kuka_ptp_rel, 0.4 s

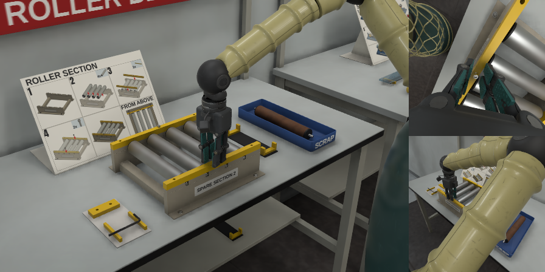R joints 134 17 56 109 -53 -64 -21, 630 59 116, 0 0 -100, 100 3 0, 24. Torso joints 505. Camera -59 959 783, 55 -69 -47, -78 -62 -1

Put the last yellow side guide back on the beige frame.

PTP_REL {A1 -1.78, A2 0.69, A3 2.09, A4 -0.16, A5 -1.66, A6 -1.16, A7 -7.68}
GRIP(23.1)
